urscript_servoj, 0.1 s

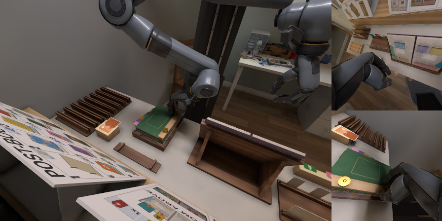R joints 15 49 -83 115 48 -95 -137, 178 -209 82, 0 0 -100, -83 -56 0, 28, tips 17 25 124, 26 69 125, 6 69 125, -13 40 67. L joints -1 27 -52 134 3 -113 76, 306 86 271, -44 -8 -90, -83 -34 44, 10, tips 17 -33 124, 25 -60 124, 6 -61 125, -14 -61 121. Torso joints 931. Base. Camera 676 -337 513, -76 12 -64, 9 99 8
servoj([0.2644, 0.8603, -1.4519, 2.0123, 0.8313, -1.6508, -2.3864]) # right
rq_move(180) # right
set_thumb([0.017, 0.025, 0.124]) # right
set_index([0.026, 0.069, 0.125]) # right
set_middle([0.006, 0.069, 0.125]) # right
set_ring([-0.013, 0.040, 0.067]) # right
servoj([-0.0245, 0.4632, -0.9122, 2.3383, 0.0548, -1.9755, 1.3249]) # left
rq_move(228) # left
set_thumb([0.017, -0.033, 0.124]) # left
set_index([0.025, -0.060, 0.124]) # left
set_middle([0.006, -0.061, 0.125]) # left
set_ring([-0.014, -0.061, 0.121]) # left
set_torso([0.931])
set_base([0.000, 0.000, 0.0000])

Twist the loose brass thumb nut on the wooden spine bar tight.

servoj([0.3000, 0.8392, -1.5258, 2.0128, 0.7681, -1.6854, -2.4579]) # right
rq_move(179) # right
set_index([0.025, 0.069, 0.125]) # right
set_ring([-0.013, 0.041, 0.066]) # right
rq_move(227) # left
set_thumb([0.016, -0.033, 0.124]) # left
set_index([0.024, -0.060, 0.124]) # left
set_middle([0.006, -0.060, 0.124]) # left
set_ring([-0.013, -0.061, 0.121]) # left
set_base([0.000, 0.000, 0.0001])
